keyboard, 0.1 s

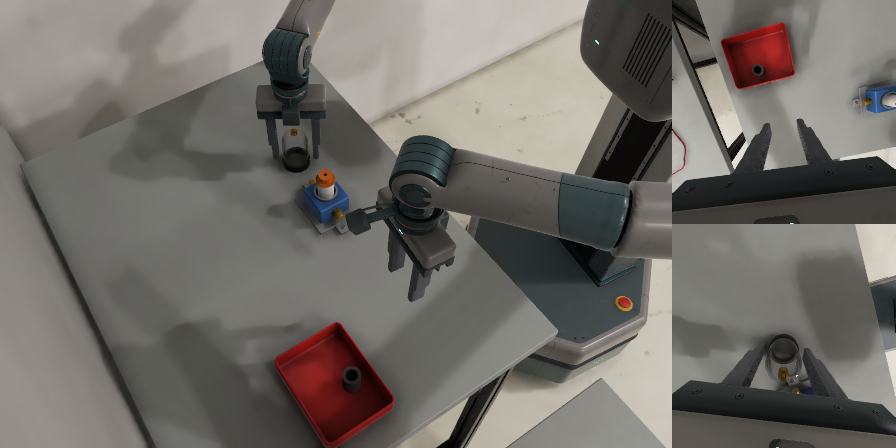R -86 1008 872, 0 100 0, 100 0 1, 71. L 105 862 489, 1 100 0, -47 0 88, 48. Camera 1041, 0 82 57, 100 0 0

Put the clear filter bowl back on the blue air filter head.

R> x28
